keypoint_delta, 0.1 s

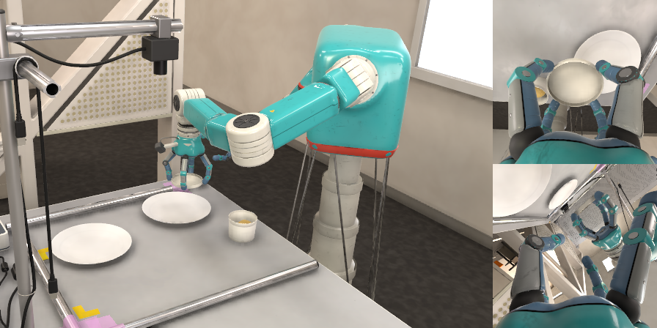R -46 600 1514, -71 22 -67, -11 -97 -20, 40, tips 0 -28 123, 96 0 109, 0 25 124, -96 0 109. L -114 639 1386, 0 100 0, -100 0 9, 80, tips 0 47 123, 47 0 123, 0 -46 123, -46 0 123. Camera 792, 3 39 92, 100 -7 0

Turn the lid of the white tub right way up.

R498552485482458497493464515t500503499i501500499m500496499r499500499 L484492534515500499485500502t500488499i481501498m500519497r519501497
